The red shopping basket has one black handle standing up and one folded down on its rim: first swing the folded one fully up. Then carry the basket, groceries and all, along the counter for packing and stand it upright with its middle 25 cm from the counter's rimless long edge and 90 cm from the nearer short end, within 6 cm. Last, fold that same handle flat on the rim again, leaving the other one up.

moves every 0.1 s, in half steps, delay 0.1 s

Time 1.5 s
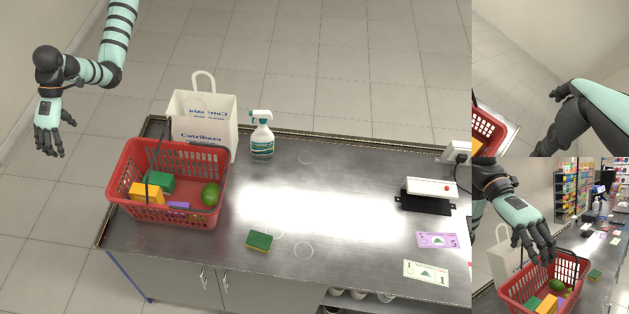C554 R360719431500600500485500401096t515488623i526605624m505606625r484606622l460602603e372729511

hold
R500496500
R500482500e500482500
R500466500e500466500
R500452500e499454498
R500450500e499452496
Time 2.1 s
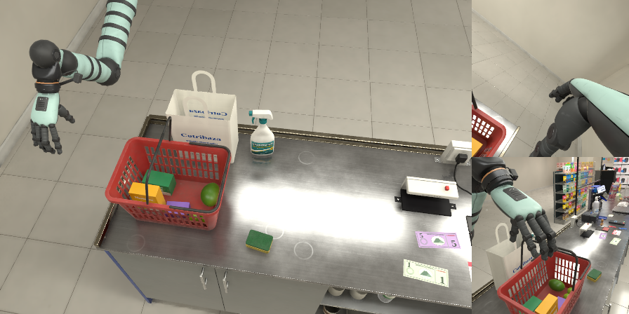C554 R360710431500600500485500401096t515488623i526605624m505606625r484606622l460602603e372722511

R500456500e499456498
R500460500e500460500
R500462500e500460500
R500462500e500462500
R500470500e501468504
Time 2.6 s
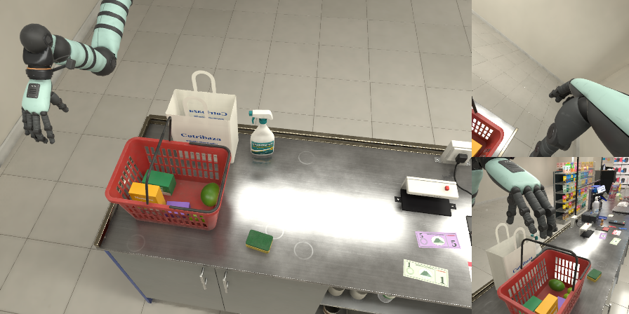C554 R360700431500600500485500401096t515488623i526605624m505606625r484606622l460602603e372711511

R500484500e501480504
hold
hold
hold
hold
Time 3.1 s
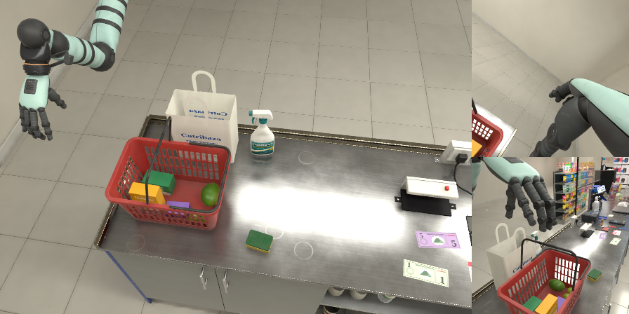C554 R360698431500600500485500401096t515488623i526605624m505606625r484606622l460602603e372708511

hold
B501497504
B504491513
B508483524
B512476534
B515469543
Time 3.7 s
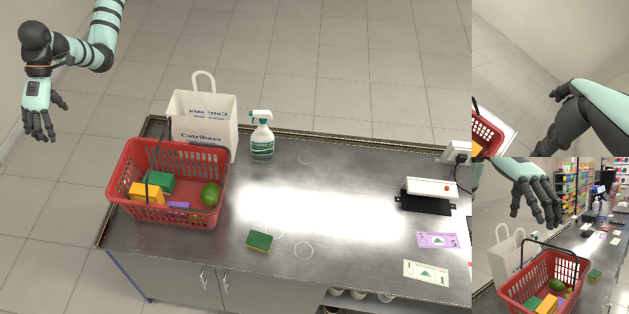C554 R364698427500600500491500400096t515488623i526605624m505606625r484606622l460602603e370708508

B518464552
B521459560
B524454566
B526450570
B528448575
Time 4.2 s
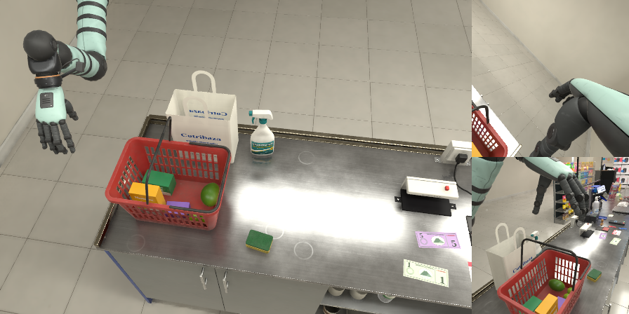C554 R379698416500600500515500401096t515488623i526605624m505606625r484606622l460602603e366708497

B529447577
B529447578
B528447577
B527449575
B526451571
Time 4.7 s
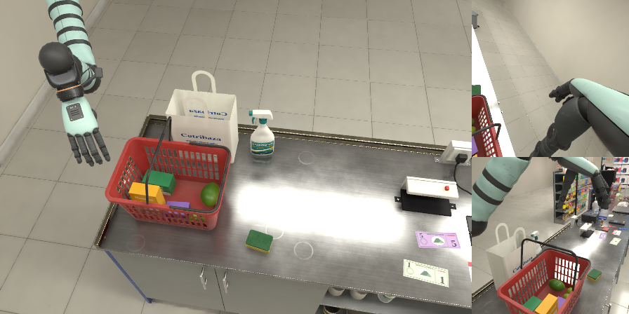C554 R403698408500600500546500411096t515488623i526605624m505606625r484606622l460602603e365708481

B524454566
B521459560
B518464553
B515469544
R500500500 B512476534
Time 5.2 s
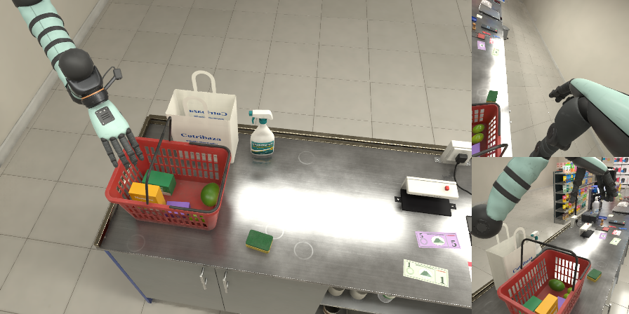C554 R419698407500600500562500421096t515488623i526605624m505606625r484606622l460602603e368708470

B508483524
B505491514
hold
hold
hold
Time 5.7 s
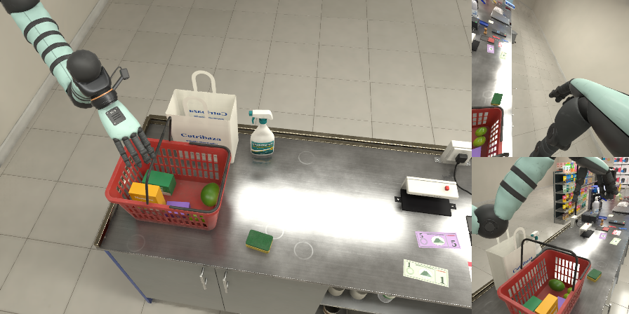C554 R423698407500600500566500424096t515488623i526605624m505606625r484606622l460602603e369708468

hold
hold
R516520507499494503500t500502501i500498501m500497500r500497500l500498501
R532542515497486503500t500506501i499494501m500494500r501494500l501496502
R546560525497480503500t500509501i499491501m500491500r501491500l501494503
R554570528496478506500t500510501i499490500m500490500r501490500l501494503
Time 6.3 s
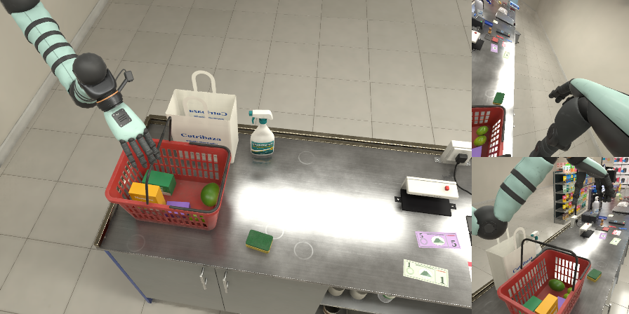C554 R427704409498600499571500429094t515492624i525601626m505602625r484602622l461599605e370712472

R558576533494478507500t500510500i499490500m500489500r501490500l501494503
R556578534494478507500t500511500i499490500m500489500r501490500l502493503
R557578536494476507500t500511500i499490500m500489500r501489500l502492502
R557576536492476507500t500511500i499490500m500489500r501489500l502491501
R553576537492478507500t500511500i499490500m500489500r501489500l502490500
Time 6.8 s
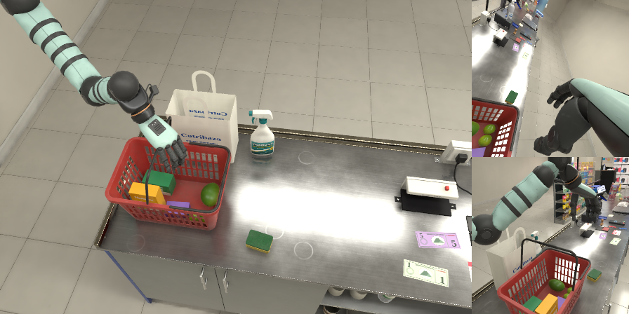C554 R443725418492599493585503447061t515509625i524584626m505585625r486585622l464587609e374720482

R552578540492480507500t500510500i499489500m500489500r501489500l502490500
R553576542491478506500t500509500i500495500m500495500r500495500l502490500
R552576544490478506500t500502500i500495500m500495500r500495500l501494500e515516539
R551574547490480508500t500503500l501496500
R549574549488480509500t500502499i500497499m500498499
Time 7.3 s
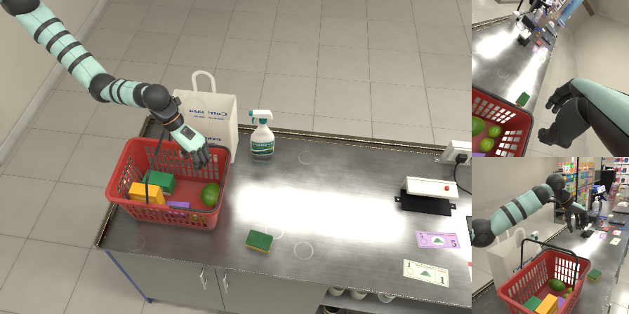C554 R459748430487597481594506466037t515520625i523572626m505572625r487572622l466573609e378724493

R545576549488480509500t500508499i500495499m500498500
R544576552488480509500t499500500i500499500m500501500
R545574553487480510500t500502500i500499500m500499500
R543574556485480510500t500497500i500502500m500501500
R540574559484480508500
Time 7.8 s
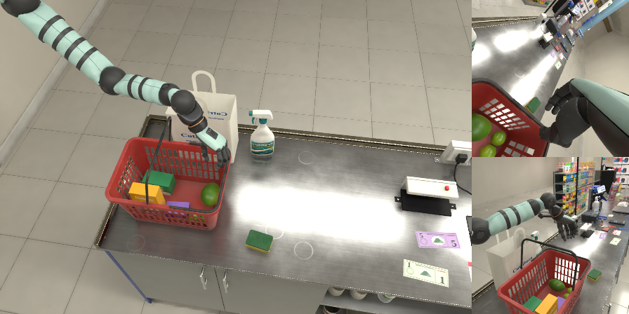C554 R470767443483593468598512482031t515524624i522569625m505571625r487571622l467572609e383725503

R536570559484480508500
R526556550486484508500
R519536533491488504500
R508520516494494502500m500499500
hold
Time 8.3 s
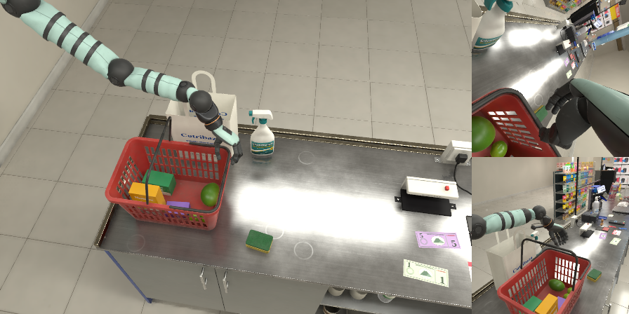C554 R477782455482587454598518495034t515522624i523571625m505571625r487571622l467572609e386724510

hold
hold
R500520496
R501538491
R497542488
